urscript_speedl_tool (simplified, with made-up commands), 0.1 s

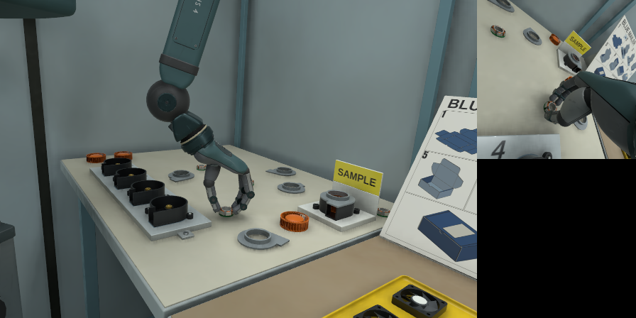R -10 259 642, 1 100 0, 99 -1 13, 22, tips 16 28 124, 24 65 125, 6 65 126. Base. Camera 286, 1 24 97, 100 -5 0

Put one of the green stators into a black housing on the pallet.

speedl(in_tool([-0.003, -0.063, -0.150, 0.00, 0.00, 0.00]), a=5)
rq_move(234)
set_thumb([0.000, 0.000, 0.000])
set_index([0.000, 0.000, 0.000])
set_middle([0.000, 0.000, 0.000])
set_base([0.000, 0.000, 0.00])
